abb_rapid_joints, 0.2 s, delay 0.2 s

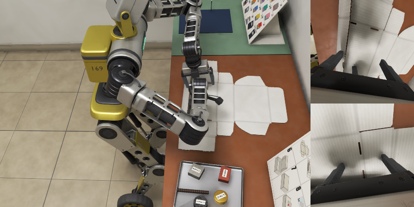R joints 69 28 -101 112 -116 78 -94, 331 -66 15, 1 0 -100, 4 -100 0, 110. L joints 73 35 -96 128 56 -87 2, 334 86 85, 22 -1 -98, 97 -6 22, 110. Torso joints 387. Base. Camera 298 -1066 1221, -11 67 -74, 99 8 -7
T_ROB_R: MoveAbsJ [69.3,28.2,-101.3,111.8,-115.8,78.0,-94.0], vmax, fine, tool0;
T_ROB_R: g_MoveTo 109.8;
T_ROB_L: MoveAbsJ [72.6,34.9,-95.7,128.0,56.5,-87.0,1.7], vmax, fine, tool0;
T_ROB_L: g_MoveTo 110.0;
Set_torso [386.9];
Set_base [0.0,0.0,0.0];

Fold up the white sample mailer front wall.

T_ROB_R: MoveAbsJ [68.3,28.1,-102.1,110.9,-116.5,77.0,-94.6], vmax, fine, tool0;
T_ROB_R: g_MoveTo 110.0;
T_ROB_L: MoveAbsJ [72.5,34.8,-95.9,128.8,55.8,-87.5,2.6], vmax, fine, tool0;
Set_torso [386.1];
